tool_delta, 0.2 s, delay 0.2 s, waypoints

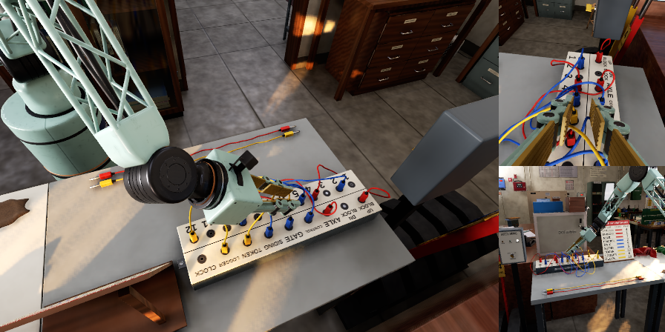R 116 560 342, 70 65 30, 36 3 -93, 29. Base. Camera 700, 4 79 62, 100 -5 0

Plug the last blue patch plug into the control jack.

R505485497499500500492 B500500499
